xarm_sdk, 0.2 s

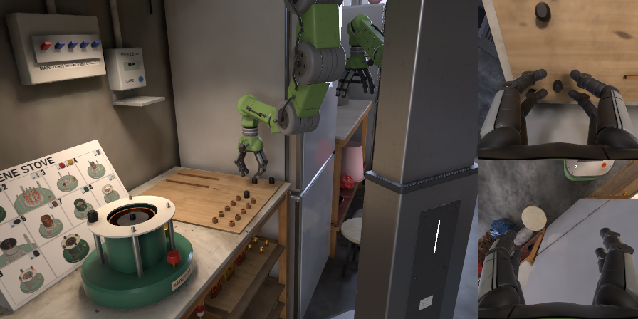R 467 -296 318, 0 0 -100, 0 100 0, 126, tips 18 -74 147, 18 74 147, -18 74 147, -18 -74 147. L 451 198 62, -1 1 -100, 77 64 0, 36, tips 19 26 147, 18 -26 147, -18 -26 147, -18 26 146. Base. Camera -659 726 542, 87 -37 -33, -41 -91 -4
right.set_servo_cartesian([466.5, -295.8, 317.6, -180.0, -0.1, -180.0])
right.set_gripper_position(850)
right.move_thumb(18.4, -73.8, 146.7)
right.move_index(18.4, 73.6, 146.7)
right.move_middle(-18.4, 73.6, 146.7)
right.move_ring(-18.4, -73.7, 146.7)
left.set_servo_cartesian([451.1, 198.2, 61.6, 180.0, -0.7, 130.0])
left.set_gripper_position(240)
left.move_thumb(18.6, 25.9, 146.9)
left.move_index(18.4, -25.8, 146.8)
left.move_middle(-18.4, -26.3, 146.5)
left.move_ring(-18.4, 26.1, 146.5)
base.move(0.0, 0.0, 0.0)

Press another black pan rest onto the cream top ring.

right.set_servo_cartesian([466.3, -295.5, 317.9, -179.9, -0.1, -180.0])
left.set_servo_cartesian([455.8, 191.2, 58.0, 179.9, -0.1, 130.0])
left.set_gripper_position(243)
left.move_thumb(18.6, 26.0, 146.9)
left.move_index(18.4, -25.5, 146.2)
left.move_middle(-18.4, -26.9, 146.8)
left.move_ring(-18.4, 26.8, 146.8)
base.move(-0.1, 0.0, 0.0)
